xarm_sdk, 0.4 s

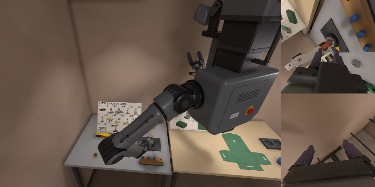R 502 -247 735, 68 0 73, 0 100 0, 94. L 306 225 136, 56 -49 -67, -4 79 -62, 40. Base. Camera -361 591 1017, 79 -35 -50, -40 -92 1
right.set_servo_cartesian([502.4, -247.3, 735.1, 0.3, 43.0, 0.1])
right.set_gripper_position(850)
left.set_servo_cartesian([306.4, 225.2, 136.1, -137.4, 24.6, -155.9])
left.set_gripper_position(358)
base.move(0.0, 0.0, 0.0)

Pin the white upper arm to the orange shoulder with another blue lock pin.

right.set_servo_cartesian([502.4, -247.2, 735.2, 0.3, 43.0, 0.1])
left.set_servo_cartesian([284.6, 245.0, 144.4, -150.8, -0.9, -145.1])
